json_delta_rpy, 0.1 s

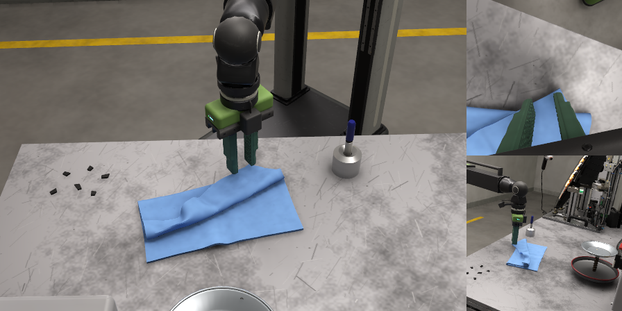R 670 427 33, 0 0 -100, -98 21 0, 28. Camera 1201 975 756, -50 -54 -68, -71 71 -4

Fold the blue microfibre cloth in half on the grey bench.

{"arm": {"position": {"x": -0.4, "y": -0.3, "z": 0.0}, "rotation": {"roll": 0.1, "pitch": 0.5, "yaw": -0.6}}}
